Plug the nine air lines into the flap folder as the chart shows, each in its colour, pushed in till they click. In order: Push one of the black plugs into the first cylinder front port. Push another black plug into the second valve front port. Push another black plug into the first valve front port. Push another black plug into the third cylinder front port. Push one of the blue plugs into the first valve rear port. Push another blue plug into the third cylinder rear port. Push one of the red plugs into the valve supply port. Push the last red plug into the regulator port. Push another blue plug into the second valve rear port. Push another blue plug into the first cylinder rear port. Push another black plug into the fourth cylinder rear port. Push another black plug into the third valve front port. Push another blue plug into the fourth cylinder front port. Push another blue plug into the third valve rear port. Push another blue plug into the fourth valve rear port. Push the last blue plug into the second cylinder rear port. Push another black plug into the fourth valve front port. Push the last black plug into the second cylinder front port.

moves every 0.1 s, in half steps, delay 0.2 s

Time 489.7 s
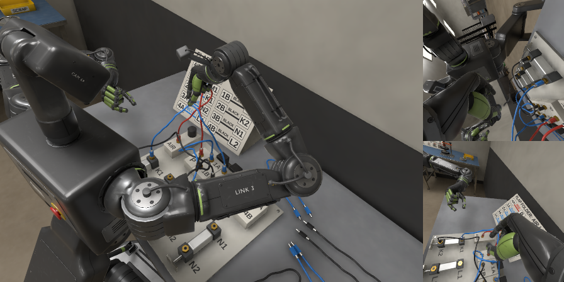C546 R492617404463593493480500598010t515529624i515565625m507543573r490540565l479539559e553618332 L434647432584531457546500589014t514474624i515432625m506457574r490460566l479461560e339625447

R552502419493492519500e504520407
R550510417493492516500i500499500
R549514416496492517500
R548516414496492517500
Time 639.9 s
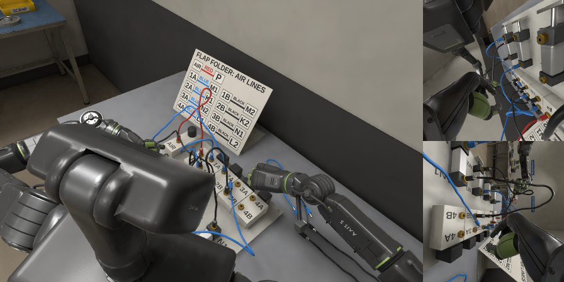C546 R545671376502574567401495509006t515532624i516561625m507544574r490540566l479540559e605633279 L468659392587534536462499592011t515472624i515434625m506457574r490460566l479461560e361642351

R509504496496504495500e500506500
R505502496
R501500497499502498500
hold
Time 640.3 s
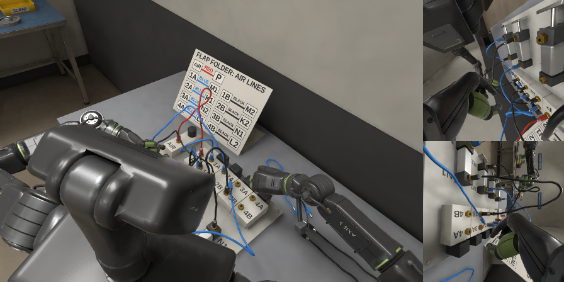C546 R547673375508577564401499513006t515532624i516561625m507544574r490540566l479540559e605633279 L468659392587534536462499592011t515472624i515434625m506457574r490460566l479461560e361643351

hold
R475512513
R450528531
R439534539
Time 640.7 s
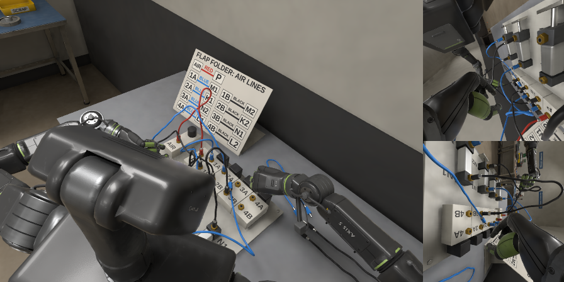C546 R547673375509577564401500514006t515532624i516561625m507544574r490540566l479540559e605633279 L468659392587534536462499592011t515472624i515434625m506457574r490460566l479461560e361643351

R440532536
R445528529
R453524521
R466520513
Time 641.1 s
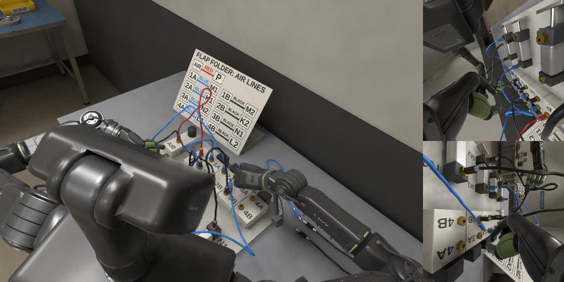C546 R534681383509577563401500513006t515532624i516561625m507544574r490540566l479540559e601639292 L468659392587534536462499592011t515472624i515434625m506457574r490460566l479461560e361643351

R477516504
R481516502e492508512
R483518501
R487514501i499503501
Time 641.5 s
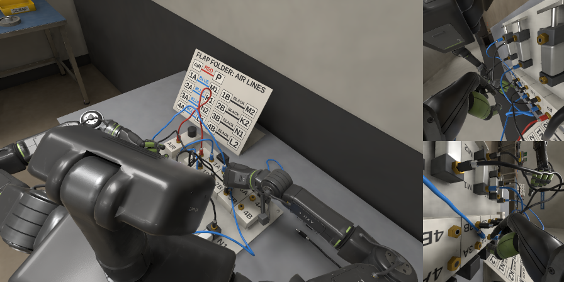C546 R527685386508577564401500513005t515532624i516560625m507544574r490540566l479540559e597644299 L468659392587534536462499592011t515472624i515434625m506457574r490460566l479461560e361643351

hold
Ri499505502
Ri499506501
hold
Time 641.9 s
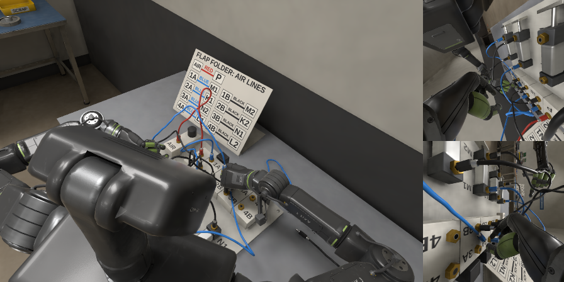C546 R525686387507577564401499513005t515532624i516559625m507544574r490540566l479540559e596645300 L468659392587534536462499592011t515472624i515434625m506457574r490460566l479461560e361643351

Ri499506501
R499506498
R507500497
R517494494i499506500
R524490494497502497500
R525486493490500498500
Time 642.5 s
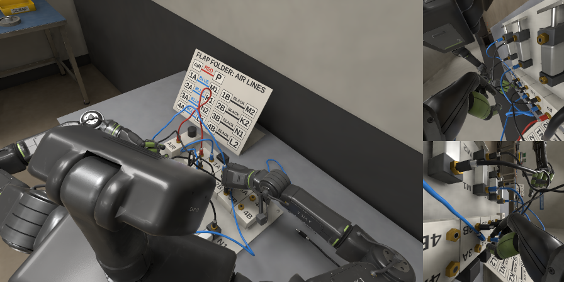C546 R526685386507577564401499513007t515532624i515563626m507544574r490540566l479540559e597644300 L468659392587534536462499592011t515472624i515434625m506457574r490460566l479461560e361643351

R526486495480500500500i500501500
R524488496472502502500i500499500
R524486496469500503500i500497500
R524486496467500504500i501496500
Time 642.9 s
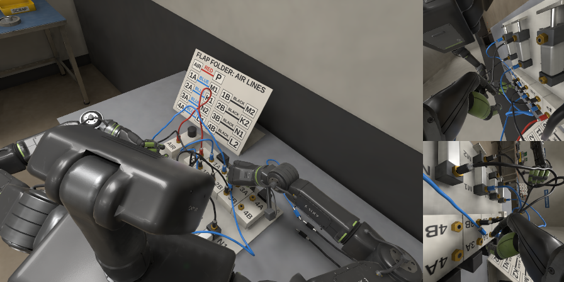C546 R531683385507583555401500513008t515532624i515566626m507544575r490540566l479540559e598641299 L468659392587534536462499592011t515472624i515434625m506457574r490460566l479461560e361643351

R521488497467500504500
R513492499467500504500t500501500i500497499
R501500502467500504500i500499500
R489504505469500505500
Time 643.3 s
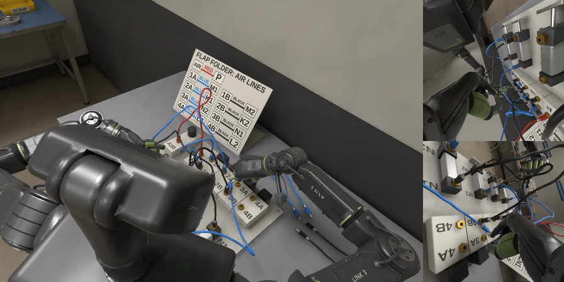C546 R536681384505595532401500513006t515532624i516562626m507544574r490540566l479540559e597637304 L468659392587534536462499592011t515472624i515434625m506457574r490460566l479461560e361643351

R490502502479500503500
hold
R501498497
hold
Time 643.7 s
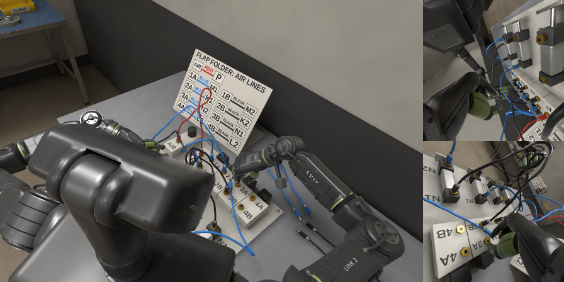C546 R534682384502599514401500513005t515533624i516561626m507544574r490540566l479540559e593636312 L468659392587534536462499592011t515472624i515434625m506457574r490460566l479461560e361643351

hold
hold
R493504503487500501500
R485508505476500504500
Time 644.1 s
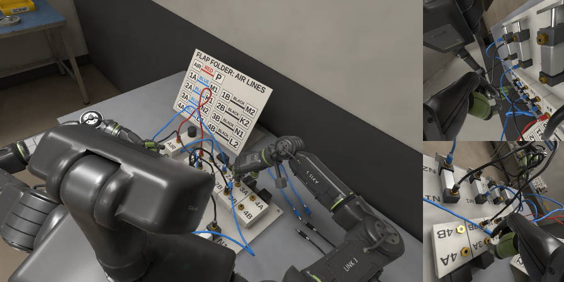C546 R534682384502599514401500513005t515533624i516561626m507544574r490540566l479540559e593636312 L468659392587534536462499592011t515472624i515434625m506457574r490460566l479461560e361643351

R478508505477500504500
R475508503486500502500
R472508502494500501500
R472510502
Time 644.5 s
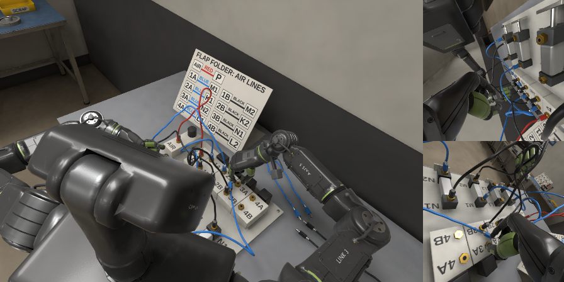C546 R531684385500600500401500513005t515533624i516561626m507544574r490540566l479540559e589637318 L468659392587534536462499592011t515472624i515434625m506457574r490460566l479461560e361643351

R478510501
R487512499
hold
R498500496
